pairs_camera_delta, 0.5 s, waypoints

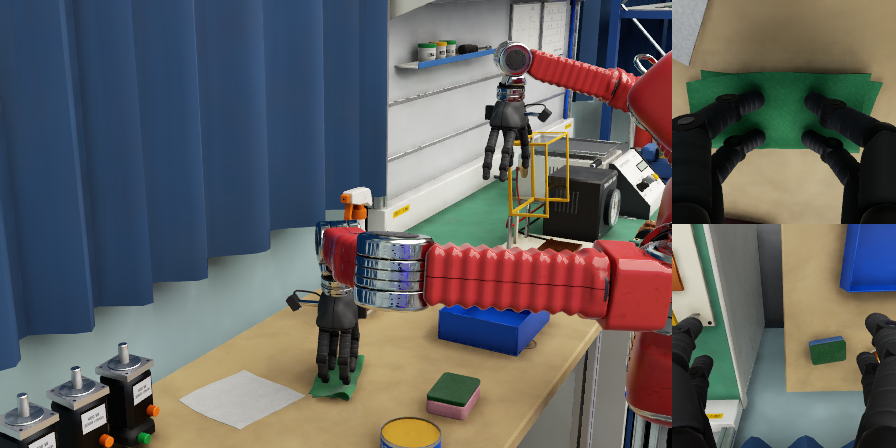R 372 -122 1797, 1 96 28, -52 24 -82, 126, tips 18 -74 147, 18 74 147, -18 74 147, -18 -74 147. L 5 256 1441, 0 96 28, 20 -28 94, 31, tips 18 23 146, 18 -24 146, -18 -24 146, -18 24 146. Camera 1517, 0 -96 -28

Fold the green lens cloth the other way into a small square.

R: position x=+0 y=+0 z=+0 | L: position x=+0 y=+4 z=+0 rotation rx=+0.0 ry=+0.0 rz=+0.1 grip=-9 thumb thumb_x=+0 thumb_y=-5 thumb_z=+0 index index_x=+0 index_y=+4 index_z=+1 middle middle_x=+0 middle_y=+4 middle_z=+1 ring ring_x=+0 ring_y=-4 ring_z=+1
